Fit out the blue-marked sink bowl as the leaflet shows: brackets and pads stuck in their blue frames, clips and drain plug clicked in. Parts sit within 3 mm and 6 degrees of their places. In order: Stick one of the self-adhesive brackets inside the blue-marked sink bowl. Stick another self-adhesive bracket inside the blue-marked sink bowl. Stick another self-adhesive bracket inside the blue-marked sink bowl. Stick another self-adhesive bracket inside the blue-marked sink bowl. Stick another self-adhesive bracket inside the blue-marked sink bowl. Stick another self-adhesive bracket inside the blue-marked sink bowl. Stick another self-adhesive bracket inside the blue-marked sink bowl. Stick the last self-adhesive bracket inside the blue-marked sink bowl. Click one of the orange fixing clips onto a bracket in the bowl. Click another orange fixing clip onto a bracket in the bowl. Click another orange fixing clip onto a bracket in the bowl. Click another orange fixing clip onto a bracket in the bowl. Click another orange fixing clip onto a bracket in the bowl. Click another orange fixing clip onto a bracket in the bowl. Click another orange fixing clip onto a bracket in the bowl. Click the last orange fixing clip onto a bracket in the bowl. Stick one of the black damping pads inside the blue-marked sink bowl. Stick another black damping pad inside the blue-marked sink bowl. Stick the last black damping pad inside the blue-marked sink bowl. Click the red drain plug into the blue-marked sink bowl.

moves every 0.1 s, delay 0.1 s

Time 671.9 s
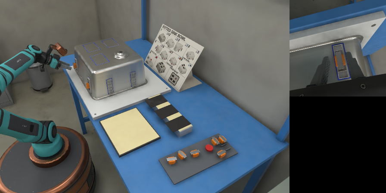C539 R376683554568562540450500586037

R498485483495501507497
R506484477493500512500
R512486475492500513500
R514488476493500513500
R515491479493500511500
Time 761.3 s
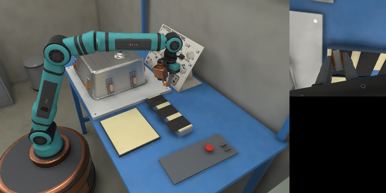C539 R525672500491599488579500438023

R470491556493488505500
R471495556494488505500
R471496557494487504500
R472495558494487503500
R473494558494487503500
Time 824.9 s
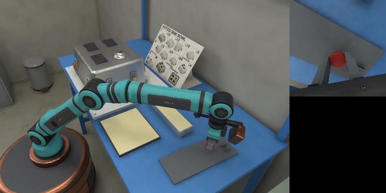C539 R571692404500600500538500593033

hold
hold
hold
R497491502
R495483506
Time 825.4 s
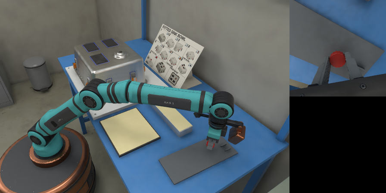C539 R571691404500600500538500593033

R488472517500502500500
R480468529501503501500
R472467542501505501500
R468471550501506502500
R465474554501507502500
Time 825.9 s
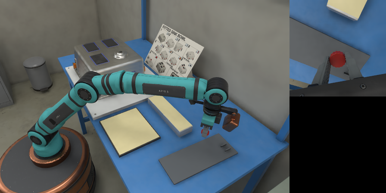C539 R563679417499600501543500590033

R463476554501507502500
R461477555501507501500
R460477555501507501500
R460476555501508501500
R460475552501508501500
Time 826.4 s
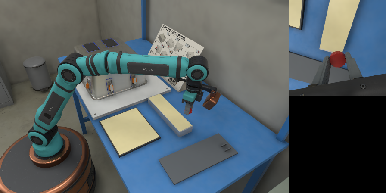C539 R544668444497600502554500584033

R459476551500508500500
R458476551500508500500
R458478552500508500500
R460479553501508500500
R460481553500508500500
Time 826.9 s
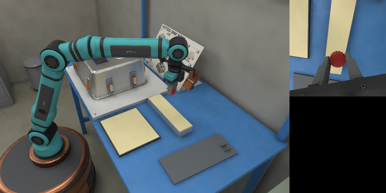C539 R526659467497600502564500577033

R460481553500509500500
R457482553500509500500
R456483552500508500500
R456484551500508499500
R457484549500508499500
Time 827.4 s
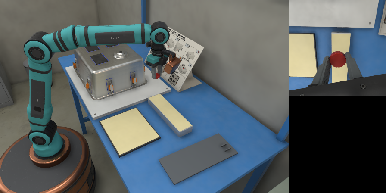C539 R508652491498600502574500567033

R458484548500508499500
R458484548500508500500
R457483549500507500500
R456483550500507500500
R456482550500507500500
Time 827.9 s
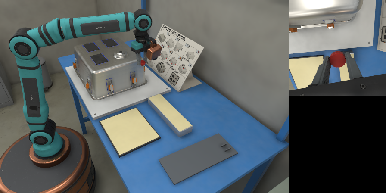C539 R491646510499600501581500559033

R455482550500507500500
R455481550500507500500
R454481549500506500500
R456486546500506500500
R461493542500505500500
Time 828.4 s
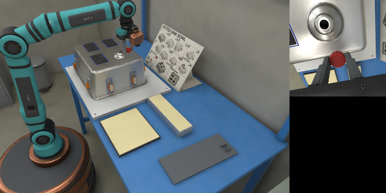C539 R469639534500600500587500549033

R470505533500504500500
R479513523
R488516512501501500500
R494513505
R497507501
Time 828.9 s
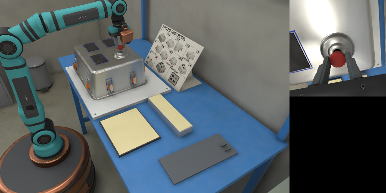C539 R462644542500600500588500547033

hold
hold
hold
R500501499
R501503499
R501504499
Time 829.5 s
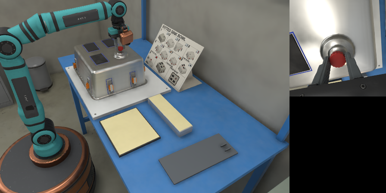C539 R462645542500600500588500547033

hold
hold
hold
R497499500500501500500
R496500500
R497503499
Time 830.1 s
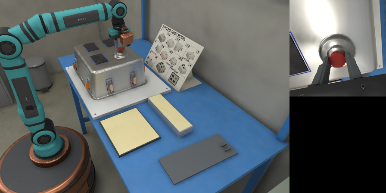C539 R462646542500600500589500546033

R498505499
R499507499
R499507500
R499509500
R499510500499500501500
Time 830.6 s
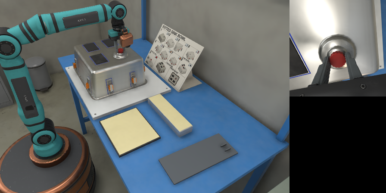C539 R462648542501600500589499546033

hold
hold
R498503499500500500506
R498501499
hold
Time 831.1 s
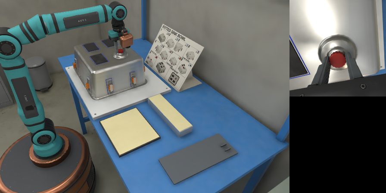C539 R462649542500600500589500546033

R498500499500500500514
R498500499500500500512
R499498500
R499495500
R499490500
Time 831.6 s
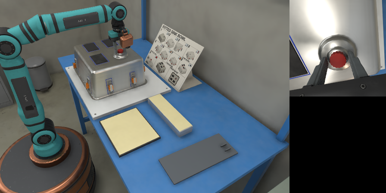C539 R462648542500600500589500546045

R499483499
R499478499
R499479499
R499483500
R499489500
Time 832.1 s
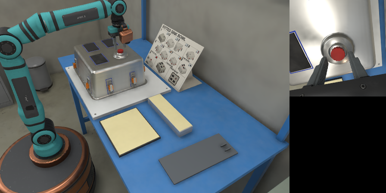C539 R462641542500600500589500546045

hold
hold
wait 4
R499500499
hold
hold
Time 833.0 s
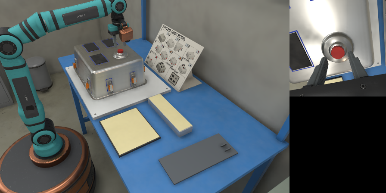C539 R462640542500600500589500546045

hold
R498492500500500500540
R496484499500500500540
R491471496500500500540
R485463492500500500538
R475458487
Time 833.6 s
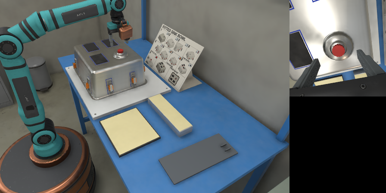C539 R461634541500600500589500546095

R467461483
R461468479
R461475478
R468483482
R477489487
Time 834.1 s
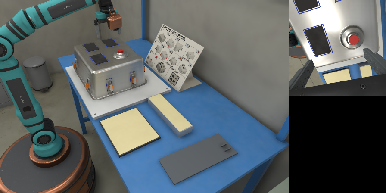C539 R445619532500600500589500546110

R488495494
hold
hold
hold
hold
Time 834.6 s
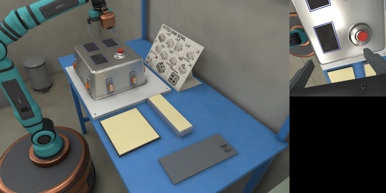C539 R442618531500600500589500546110

hold
hold
hold
hold
hold
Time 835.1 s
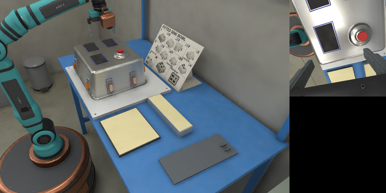C539 R442618531500600500589500546110

hold
hold
hold
hold
hold
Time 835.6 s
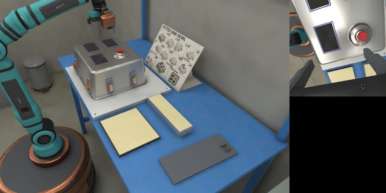C539 R442618531500600500589500546110

done
